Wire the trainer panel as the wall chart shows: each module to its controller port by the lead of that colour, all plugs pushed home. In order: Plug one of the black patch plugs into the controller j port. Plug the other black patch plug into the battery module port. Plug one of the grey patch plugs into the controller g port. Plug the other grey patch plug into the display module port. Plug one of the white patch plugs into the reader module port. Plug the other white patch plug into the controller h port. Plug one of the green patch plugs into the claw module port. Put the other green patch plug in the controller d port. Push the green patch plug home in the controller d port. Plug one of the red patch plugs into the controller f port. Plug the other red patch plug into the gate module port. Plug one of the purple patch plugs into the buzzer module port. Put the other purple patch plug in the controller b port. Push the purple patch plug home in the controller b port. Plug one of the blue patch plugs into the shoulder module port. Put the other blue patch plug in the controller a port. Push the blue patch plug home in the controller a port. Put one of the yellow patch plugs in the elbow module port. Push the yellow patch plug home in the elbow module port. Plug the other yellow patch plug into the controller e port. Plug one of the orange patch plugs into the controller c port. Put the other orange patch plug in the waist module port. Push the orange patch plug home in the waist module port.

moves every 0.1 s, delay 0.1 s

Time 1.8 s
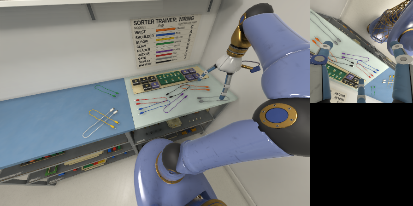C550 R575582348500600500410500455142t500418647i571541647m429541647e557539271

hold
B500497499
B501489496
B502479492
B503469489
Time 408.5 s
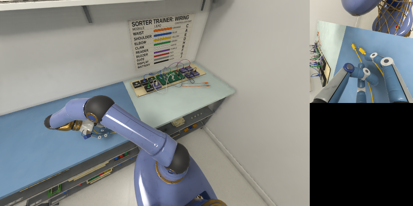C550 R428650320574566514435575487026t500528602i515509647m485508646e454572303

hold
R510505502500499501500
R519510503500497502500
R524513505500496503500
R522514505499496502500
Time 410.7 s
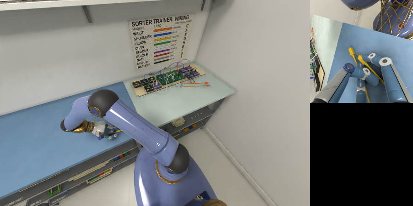C550 R438660323571568518434573483020t500528602i512505645m489505644e459567305

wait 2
Rt500499497i487494492m513494492
hold
Rt500500498
Ri487498494m513498494
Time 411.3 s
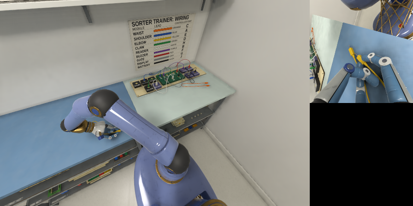C550 R438660323571569518434573483018t500527599i512502643m489502643e459567305

Rt500500501
Rt500500502
hold
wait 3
R501487503500500501500
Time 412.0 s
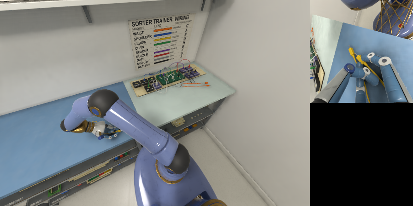C550 R438660323571568518434573483018t500528602i512502644m489502643e459567305

R503474508
R509464518500502503500
R514462527499505506500
R516462533498507510500
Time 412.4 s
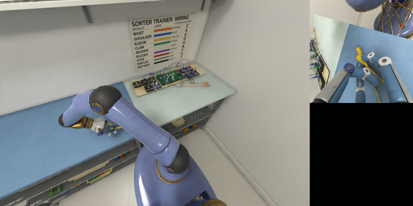C550 R440651327569570517432571483018t500528601i512502644m489502643e464562306

R516465536497509513500
R516472538498510515500
R518478540498510515500
R519482540499510516500
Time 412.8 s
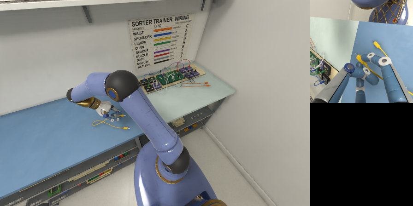C550 R446637341557582507418557490018t500528602i512502644m489502643e479551309

R518485540500510516500
R518486540501510516500
R518486541501510516500
R519488541501511516500
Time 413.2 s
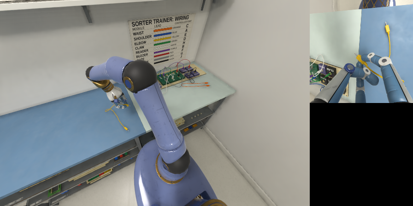C550 R453630358537593499407537503018t500528601i512502644m489502643e491545312

R518490541502511516500
R517491541503510516500
R517490542504510516500
R518492542504510516500
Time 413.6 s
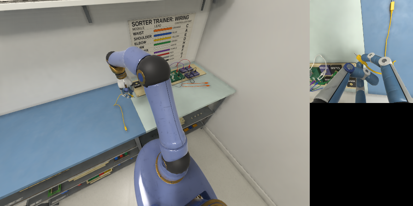C550 R459626375514599497403514518018t500528601i512502644m489502643e501544315

R519494541504510516500
R519496539505510516500
R519497538506511515500
R519498539507511515500
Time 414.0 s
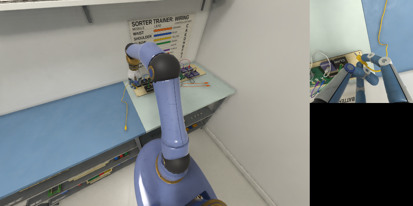C550 R466623393491600502406490533018t500528602i512502644m489502643e508545320

R520498541507510515500
R520499542507510515500
R518501541508510515500
R517503539509510514500
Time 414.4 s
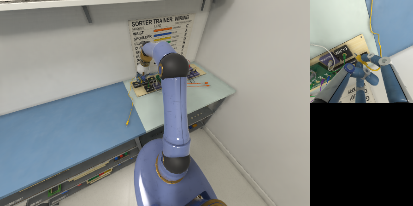C550 R474622411471595514416468545018t500528601i512502644m489502643e516548325

R517504538509511514500e523510512
R518504538510511514500
R519505540511510514500
R518507539511510513500
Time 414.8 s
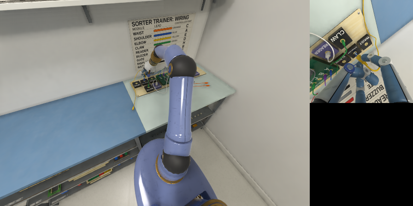C550 R482623428456585531432447551018t500528602i512502644m489502643e525552331

R517510539511510513500
R517515540510510511500
R516521540509509510500
R511527533507506507500
